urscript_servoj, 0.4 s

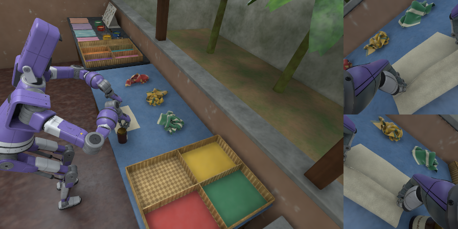R joints 89 41 -69 108 47 -85 62, 513 -122 35, -24 0 -97, 97 -1 -24, 0, tips 15 44 122, 21 54 125, 4 53 124, -13 50 122. L joints 94 36 -76 104 48 -83 65, 521 86 35, -23 0 -97, -97 1 23, 0, tips 17 -42 125, 24 -49 125, 4 -44 124, -12 -47 122. Torso joints 374. Base. Camera 285 -1080 1025, 41 63 -66, 88 -46 11
servoj([1.5485, 0.7163, -1.2107, 1.8869, 0.8151, -1.4773, 1.0840]) # right
rq_move(255) # right
set_thumb([0.015, 0.044, 0.122]) # right
set_index([0.021, 0.054, 0.125]) # right
set_middle([0.004, 0.053, 0.124]) # right
set_ring([-0.013, 0.050, 0.122]) # right
servoj([1.6418, 0.6235, -1.3237, 1.8229, 0.8324, -1.4553, 1.1418]) # left
rq_move(255) # left
set_thumb([0.017, -0.042, 0.125]) # left
set_index([0.024, -0.049, 0.125]) # left
set_middle([0.004, -0.044, 0.124]) # left
set_ring([-0.012, -0.047, 0.122]) # left
set_torso([0.374])
set_base([0.000, 0.000, 0.0000])

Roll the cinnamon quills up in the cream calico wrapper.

servoj([1.5584, 0.6988, -1.2074, 1.8445, 0.8250, -1.4724, 1.0591]) # right
rq_move(213) # right
set_thumb([0.015, 0.028, 0.124]) # right
set_index([0.021, 0.065, 0.126]) # right
set_middle([0.004, 0.064, 0.125]) # right
set_ring([-0.013, 0.063, 0.122]) # right
servoj([1.6478, 0.6084, -1.3182, 1.7843, 0.8429, -1.4473, 1.1191]) # left
rq_move(247) # left
set_thumb([0.015, -0.036, 0.125]) # left
set_index([0.021, -0.061, 0.126]) # left
set_middle([0.004, -0.059, 0.126]) # left
set_ring([-0.012, -0.058, 0.122]) # left
